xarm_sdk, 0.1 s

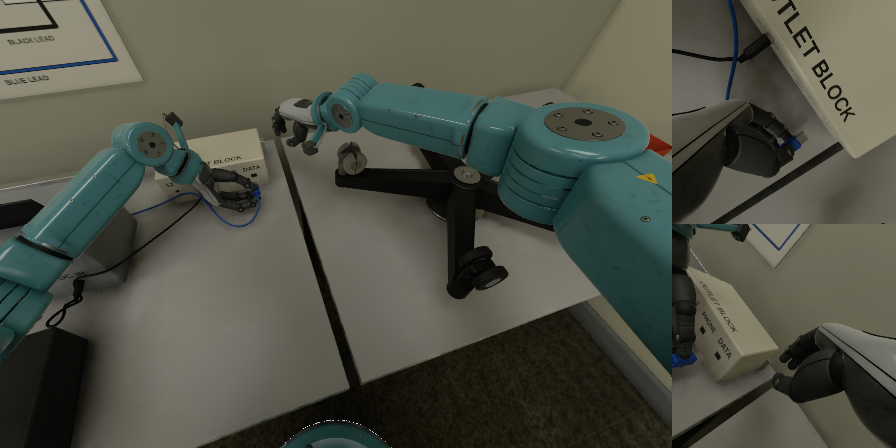R 708 99 123, 24 24 -94, 66 66 34, 23, tips 18 51 120, 21 89 126, 4 88 125. L 635 182 62, 41 -84 -35, 15 -32 94, 4, tips 19 -55 118, 24 -76 126, 2 -72 124. Base. Head 0 52. Camera 192 0 492, 62 0 -79, 0 -100 0
right.set_servo_cartesian([708.4, 98.6, 123.4, 159.9, 0.0, 134.9])
right.set_gripper_position(203)
right.move_thumb(17.7, 50.7, 119.9)
right.move_index(20.9, 88.8, 125.9)
right.move_middle(4.0, 88.4, 125.3)
left.set_servo_cartesian([634.8, 181.6, 62.2, 110.5, -0.4, 25.8])
left.set_gripper_position(33)
left.move_thumb(19.3, -55.1, 118.1)
left.move_index(24.4, -75.8, 125.7)
left.move_middle(2.4, -71.8, 124.1)
base.move(0.0, 0.0, 0.0)
head.move(0.0, 52.0)

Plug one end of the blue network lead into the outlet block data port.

right.set_servo_cartesian([708.5, 98.5, 123.3, 159.9, 0.0, 135.0])
right.set_gripper_position(206)
right.move_thumb(17.9, 50.5, 119.7)
right.move_index(21.0, 88.7, 125.9)
right.move_middle(4.0, 88.6, 125.7)
left.set_servo_cartesian([652.6, 184.8, 59.4, 113.5, -4.6, 23.7])
left.set_gripper_position(0)
left.move_thumb(20.1, -75.6, 104.3)
left.move_index(22.7, -58.9, 121.8)
left.move_middle(4.2, -58.5, 118.9)
base.move(0.0, 0.1, 0.0)
